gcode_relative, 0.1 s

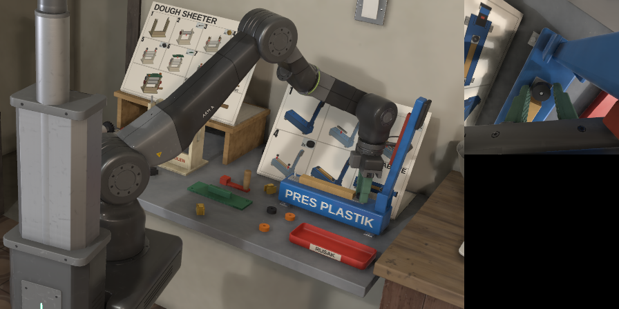R 526 -474 83, 0 0 -100, -94 -35 0, 32. Base. Camera -1113 -568 866, 88 24 -40, 30 -95 10

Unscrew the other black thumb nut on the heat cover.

G91 G1 X0.0 Y0.0 Z0.0 A0.0 B0.0 C-11.0 S32.3
